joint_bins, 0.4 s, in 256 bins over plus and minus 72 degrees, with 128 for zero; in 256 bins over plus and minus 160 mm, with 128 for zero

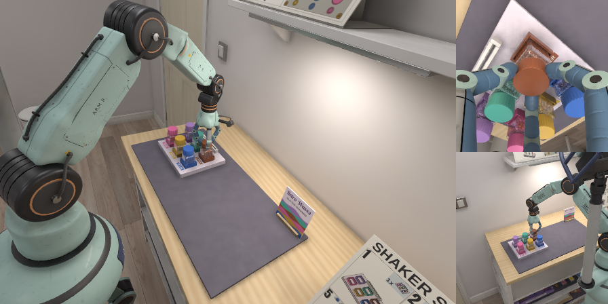R joints -23 37 89 -2 50 -163, 508 217 114, 0 0 -100, -99 -13 0, 36, tips 0 -27 145, 22 12 145, -22 13 146. Torso joints 315. Base. Camera 89 -485 685, 49 64 -60, 84 -54 10

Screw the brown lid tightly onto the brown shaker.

128 129 127 128 128 180 39 128 128 128 129 128 128 128 128 128 128 128 128 128
